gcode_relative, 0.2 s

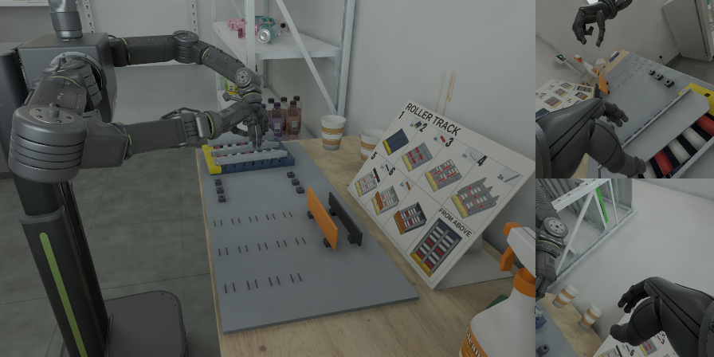R 466 -236 225, 72 28 -64, 60 23 77, 26, tips 13 20 104, 20 59 105, 5 59 105, -8 34 55, -18 33 50. L 524 -8 94, 0 -6 -100, -1 100 -6, 59, tips 13 -4 105, 20 -75 106, 5 -75 105, -9 -34 56, -18 -33 50. Base. Camera 252 -1100 541, 25 85 -46, 96 -28 0

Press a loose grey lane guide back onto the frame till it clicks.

T1 G91 G1 X0.0 Y0.0 Z0.0 A0.0 B0.0 C0.0 S26.8
T2 G91 G1 X1.4 Y-1.1 Z-15.9 A0.0 B0.0 C0.0 S58.8
